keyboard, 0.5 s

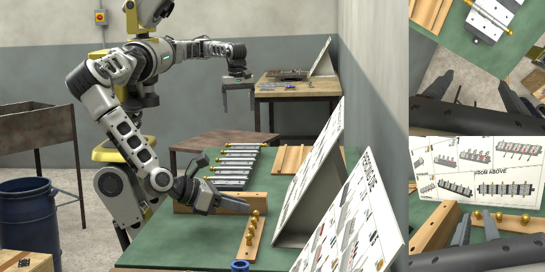R 67 458 1275, 91 38 17, 19 0 -98, 24. L 109 360 2057, 0 100 0, -99 0 -13, 88. Base. Camera 511, -1 22 98, 100 5 0

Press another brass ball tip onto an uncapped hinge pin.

R> d19 f17 w5 L> z10
